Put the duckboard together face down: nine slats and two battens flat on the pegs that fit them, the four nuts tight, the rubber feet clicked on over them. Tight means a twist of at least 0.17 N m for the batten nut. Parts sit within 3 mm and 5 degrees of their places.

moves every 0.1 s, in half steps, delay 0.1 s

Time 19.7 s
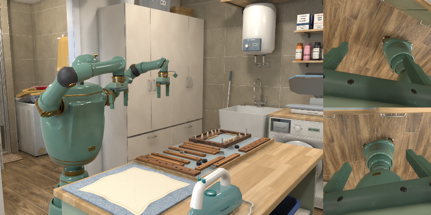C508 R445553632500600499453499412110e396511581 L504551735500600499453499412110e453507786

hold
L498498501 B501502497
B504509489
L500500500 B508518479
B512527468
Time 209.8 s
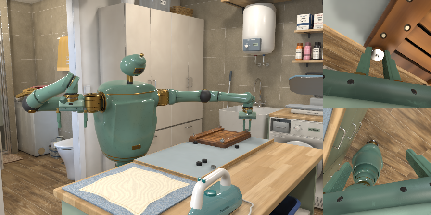C508 R394573598500600500400500491110e334547625 L645610735500600500406500535023e576551756

L500502500500622500500
L498502501500622500500
L498502501500620500500
L498502501500620500500
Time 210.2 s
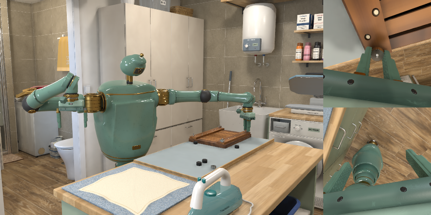C508 R394573598500600500400500491110e334547625 L646610735500600500479500598023e576552756

L498502501500616500500
L498502501501594502500e503496495
L498502501501566502500
L498502501500534500500
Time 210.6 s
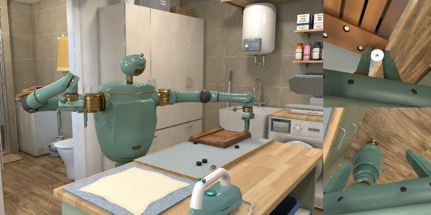C508 R394573598500600500400500491110e334547625 L646610735500600500556500583023e576552756

L498502501500512500500
hold
hold
L498502501500498500514
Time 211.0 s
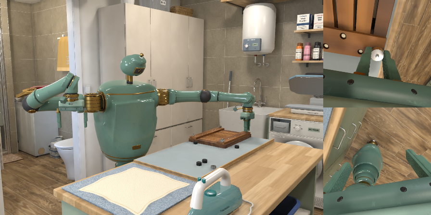C508 R394573598500600500400500491110e334547625 L646610735500600500568500573023e576552756

L498502501500498500510
hold
hold
L500498500500494500500
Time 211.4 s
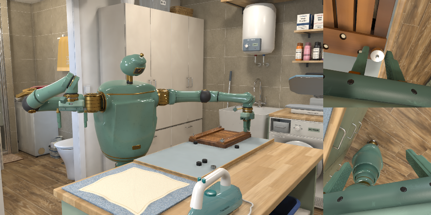C508 R394573598500600500400500491110e334547625 L645610735500600500568500573033e576552756

L500498500500468500500
L500496500500434500500
L500496500500406500500
L500498500500388500500
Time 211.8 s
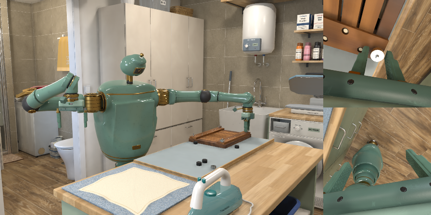C508 R394573598500600500400500491110e334547625 L645610735500600500548500587033e576552756

L498500501500382500500
L498500501500380500500
L500498500500378500500
L500498500500378500500e501492497
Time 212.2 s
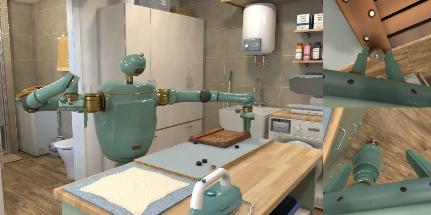C508 R394573598500600500400500491110e334547625 L645610735500600500467500594033e576552756

L500500500500380500500
L500500500500380500500
L498500501500380500500
L498498501500380500500
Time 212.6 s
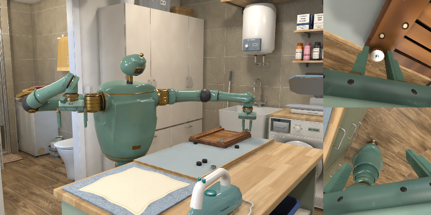C508 R394573598500600500400500491110e334547625 L645610735500600500406500534033e576551756

L501498502500380500500
L500498500500380500500
L500500500500378500500e503492497
L498500501498378501500
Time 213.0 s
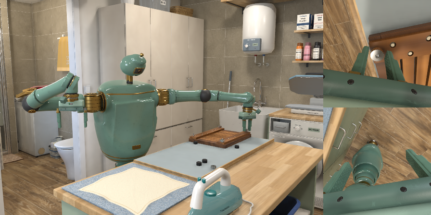C508 R394573598500600500400500491110e334547625 L645610735500600500414500449033e576551756

L500498500498380501500
L499498503500380500500
L500498500500380500500
L501500502500380500500
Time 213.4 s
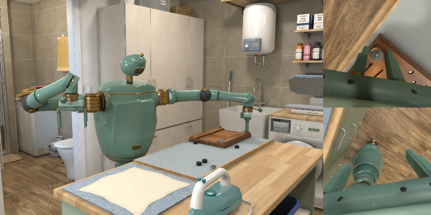C508 R394573598500600500400500491110e334547625 L645609735500600499486499401033e576550756

L500500500500380500500
L498500501500384500500
L498498501500416500500e499492503
L500498500500452500467
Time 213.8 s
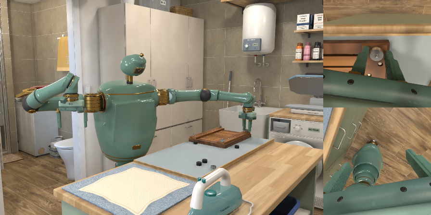C508 R394573598500600500400500491110e334547625 L645610735500600500567500426033e576550756

L500498500498480501500
L499500503500494500500
hold
L499500503500508500500
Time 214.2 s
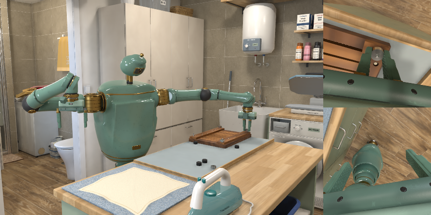C508 R394573598500600500400500491110e334547625 L645609735500600500582500442022e576549756

L500500500500544500500
L500502500500586500500
L500502500500610500500
L499502503500618500500
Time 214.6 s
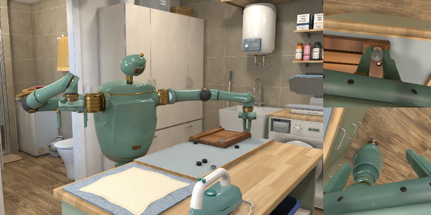C508 R394573598500600500400500491110e334547625 L645609735500600500559499420022e576549756

L500502500500620500500
L500502500500620500500
L500502500500620500500e501498497
L500502500500622500500
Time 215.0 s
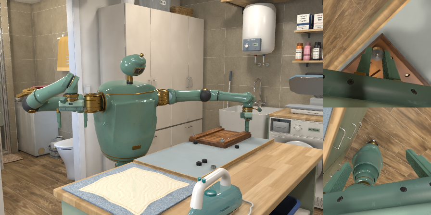C508 R394573598500600500400500491110e334547625 L645609735500600499477499403022e576550756

L500502500500622500500
L500502500500620500500
L500502500500620500500
L498502501500620500500
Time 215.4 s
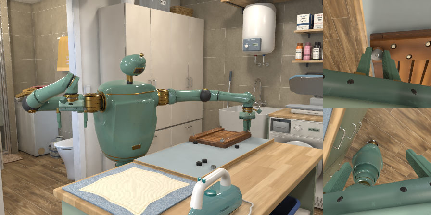C508 R394573598500600500400500491110e334547625 L646609735500600499410500456022e576550756

L498502501500620500500
L497502499500622500500
L497502499500622500500e499498503
L497502499500622500500
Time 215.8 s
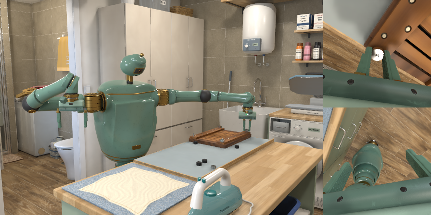C508 R394573598500600500400500491110e334547625 L646610735500600500409500542022e576551756

L498502501500620500500
L498502501500620500500
L498502501500622500500
L498502501500622500500
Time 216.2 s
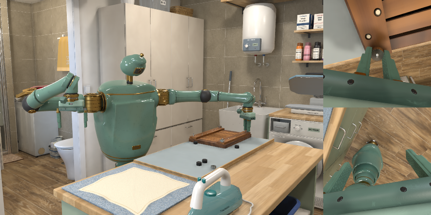C508 R394573598500600500400500491110e334547625 L646610735500600500475500597022e576551756

L498502501500616500500
L498502501500604500500
L498502501500564500500
L498502501500524500500
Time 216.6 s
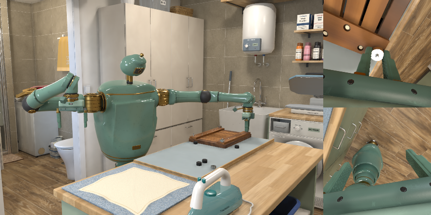C508 R394573598500600500400500491110e334547625 L646610735500600500548500588022e576552756

hold
hold
L498502501500500500515
L498502501500500500511
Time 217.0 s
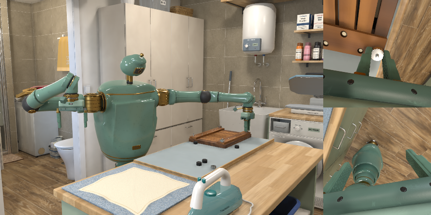C508 R394573598500600500400500491110e334547625 L646610735500600500564500577022e576553756

L499500503500490500500
L498498501500450500500e499492503
L498498501500406500500
L500498500500384500500
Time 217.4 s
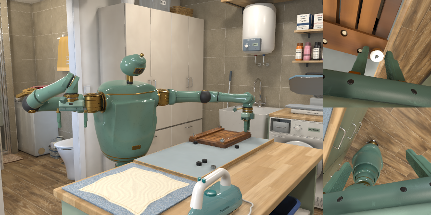C508 R394573598500600500400500491110e334547625 L645610735500600500552500585033e576552756

L500498500500380500500
L500498500500380500500
L500498500500378500500
L500500500500378500500
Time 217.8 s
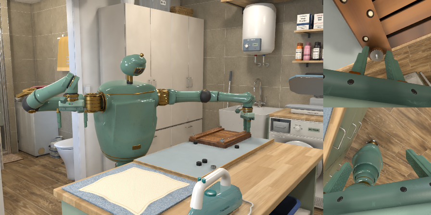C508 R394573598500600500400500491110e334547625 L645610735500600500469500595033e576552756

L500500500500380500500e503492497
L500500500500380500500
L498498501500380500500
L498500501500380500500
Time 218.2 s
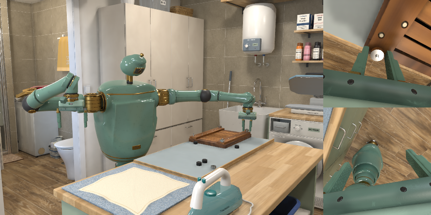C508 R394573598500600500400500491110e334547625 L646610735500600500407500536033e576551756

L500500500500380500500
L500498500500380500500
L498498501500380500500
L499500503500378500500e502492499
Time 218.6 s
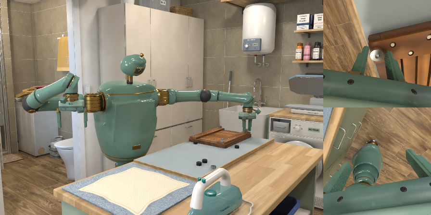C508 R394573598500600500400500491110e334547625 L646610735500600500408500461033e576551756

L500500500498378501500
L500498500498380501500
L500498500500380500500
L500498500500380500500
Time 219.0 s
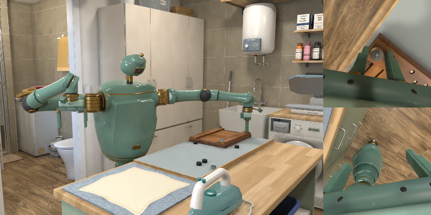C508 R394573598500600500400500491110e334547625 L645610735500600499483499401033e576550756

L498500501500380500500
L499500503500380500500
L501498502500380500500e501490497
L500498500500378500500
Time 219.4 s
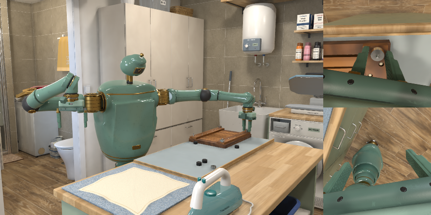C508 R394573598500600500400500491110e334547625 L645610735500600500566500425033e576550756

L499498498500384500500
L498500501500410500500
L499500503500438500467
L499500503500468500500
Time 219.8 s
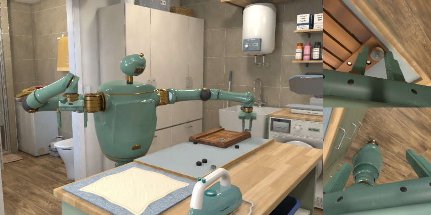C508 R394573598500600500400500491110e334547625 L645610735500600500600500495033e576548755

L500498500
hold
L500498500497506499500
L500500500498536501500
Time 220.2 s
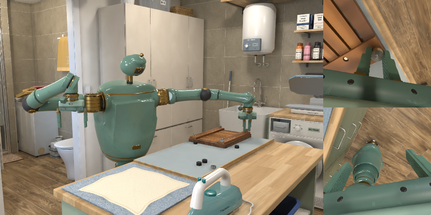C508 R394573598500600500400500491110e334547625 L645610735500600500600500509022e576548755

L500500500500570500500
L499500498500598500500
L499500498500612500500
L498500501500618500500
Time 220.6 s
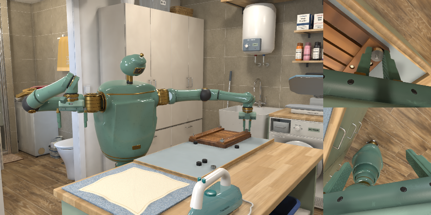C508 R394573598500600500400500491110e334547625 L646610735500600499597500475022e576549755

L498500501500620500500
L498500501500622500500e502498499
L498500501500622500500
L497500499500622500500
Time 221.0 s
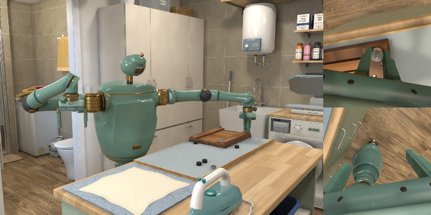C508 R394573598500600500400500491110e334547625 L646610735500600500533500406022e576549755

L498500501500620500500
L498500501500620500500
L498500501500620500500
L498500501500620500500
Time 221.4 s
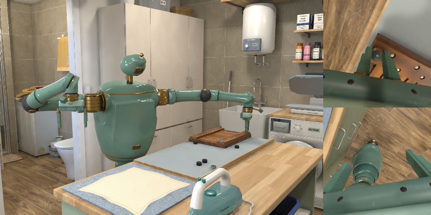C508 R394573598500600500400500491110e334547625 L646610735500600500448500415022e576550755

L498500501500622500500
L498500501500622500500e499496503
L499500503500620500500
L499500503500620500500
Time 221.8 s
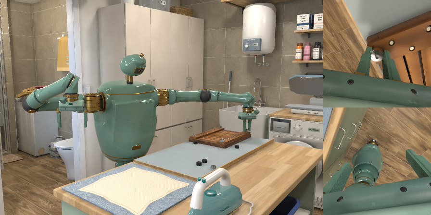C508 R394573598500600500400500491110e334547625 L645610735500600500401500487022e576551756

L499500503500620500500
L499500503500620500500
L501500502500620500500
L501500502500622500500
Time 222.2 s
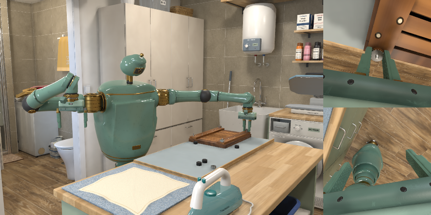C508 R394573598500600500400500491110e334547625 L645610735500600500427500568022e576551756

L501500502500622500500
L501500502500620500500
L501500502500618500500e500496500
L500500500500606500500
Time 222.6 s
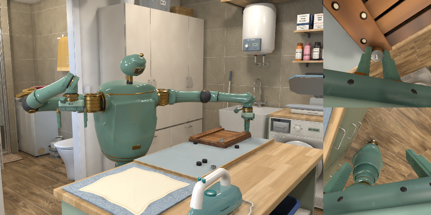C508 R394573598500600500400500491110e334547625 L645610735500600500507500600022e576552756

L500500500500588500500
L500500500500552500500
L500500500500520500500
hold
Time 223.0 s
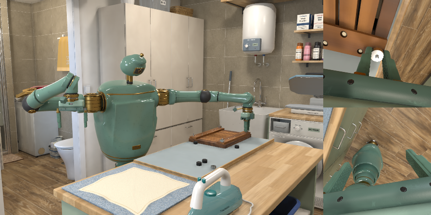C508 R394573598500600500400500491110e334547625 L645610735500600500562500578022e576552756

hold
L500500500500498500515
L500500500500500500511
L500500500500492500500
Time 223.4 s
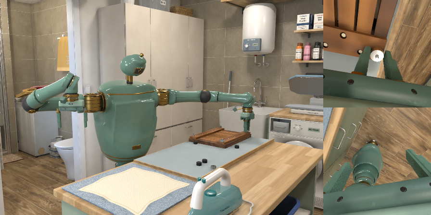C508 R394573598500600500400500491110e334547625 L645610735500600500565500576038e576552756

L500498500500450500500
L500498500500406500500
L500498500500384500500
L498498501500380500500
